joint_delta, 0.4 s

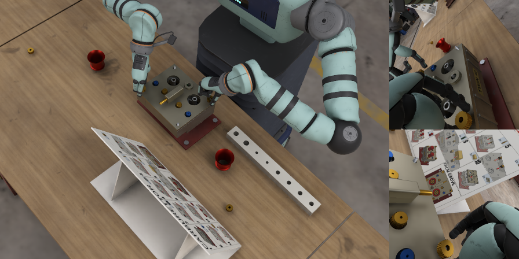R joints 50 44 -36 126 77 -107 75, 461 -99 923, 0 0 -100, 89 46 0, 20, tips 12 16 104, 13 62 105, 5 36 62. L joints 56 56 -47 136 92 -80 34, 354 68 923, 0 0 -100, -29 96 0, 3, tips 0 -27 104, 25 -47 105, 6 -38 59. Torso joints 220. Base. Camera 1057 512 2143, -42 -29 -86, -65 76 6

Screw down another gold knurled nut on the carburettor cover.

R500500500500500500500501t500500500i500500500m500500500 L500500500500500500500512t514508500i488492500m500500500 B500500500
